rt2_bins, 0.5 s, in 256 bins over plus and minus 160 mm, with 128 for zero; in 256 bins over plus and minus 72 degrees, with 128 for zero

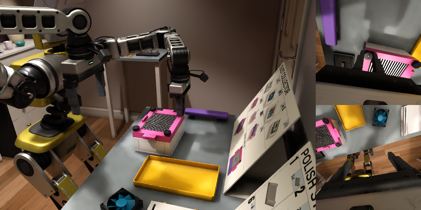R 282 -192 1064, 0 0 -100, 0 -100 0, 110. L 437 129 898, 0 0 -100, 1 -100 0, 23. Base. Camera 710 -734 1351, -35 83 -43, 93 36 -6

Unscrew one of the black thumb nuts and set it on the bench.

0 128 128 128 128 128 128 0 128 128 128 128 128 128 178 128 128 128
